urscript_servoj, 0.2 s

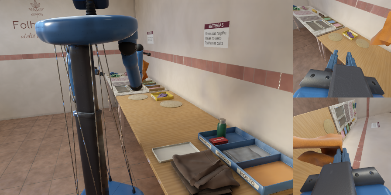R joints -12 29 125 9 -92 -95, 634 -64 534, 82 33 -47, 43 18 88, 6. L joints 26 -10 141 39 -74 -31, 491 265 407, 90 -24 -37, -26 -97 0, 29. Torso joints 808. Base. Camera -1166 -815 720, 90 35 -28, 35 -94 -4
servoj([-0.2087, 0.5010, 2.1793, 0.1555, -1.6059, -1.6510]) # right
rq_move(238) # right
servoj([0.4565, -0.1746, 2.4667, 0.6884, -1.2876, -0.5410]) # left
rq_move(175) # left
set_torso([0.808])
set_base([0.000, 0.000, 0.0000])

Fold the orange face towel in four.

servoj([-0.2097, 0.5029, 2.1721, 0.1546, -1.6017, -1.6520]) # right
rq_move(235) # right
servoj([0.4560, -0.1703, 2.4606, 0.6882, -1.2874, -0.5410]) # left
set_base([-0.008, -0.006, 0.0005])
